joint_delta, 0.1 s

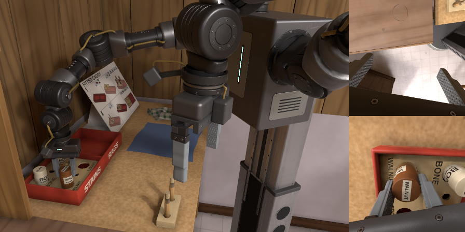R joints 82 16 -112 67 -65 2 70, 594 -194 94, 0 0 -100, 96 -29 0, 41. L joints 142 47 -122 138 -71 29 -58, 370 310 419, 0 0 -100, -81 -59 0, 110. Torso joints 913. Base. Camera 572 669 683, -36 -83 -42, -92 38 3

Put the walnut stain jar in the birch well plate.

R485494496482512496491461 L500501500500500500500500 B500500500
